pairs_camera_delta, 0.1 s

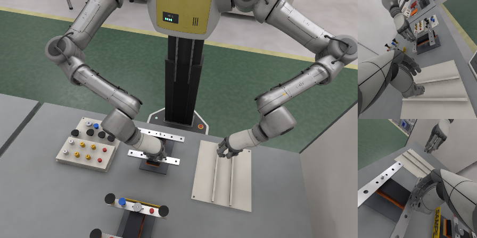R -102 143 830, -7 59 80, 99 17 -4, 21, tips 15 31 134, 26 68 135, 7 68 135, -11 47 60. L 201 129 824, -6 60 80, 98 -11 15, 40, tips 14 -23 134, 26 -79 135, 7 -79 135, -11 -43 71. Base. Camera 860, 5 -60 -80

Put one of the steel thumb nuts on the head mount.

R: position x=+0 y=+0 z=+3 rotation rx=-1.8 ry=+15.7 rz=+20.2 grip=-15 thumb thumb_x=+1 thumb_y=+20 thumb_z=-6 index index_x=-2 index_y=-10 index_z=-3 middle middle_x=-1 middle_y=-10 middle_z=-4 ring ring_x=+0 ring_y=-1 ring_z=+0 | L: position x=+0 y=+0 z=+0 rotation rx=+0.0 ry=+0.1 rz=-0.1 thumb thumb_x=+0 thumb_y=+0 thumb_z=+0 index index_x=+0 index_y=+0 index_z=+0 middle middle_x=+0 middle_y=+0 middle_z=+0 ring ring_x=+0 ring_y=+0 ring_z=+0 | base forward=+0 left=+0 turn_left=+0.0
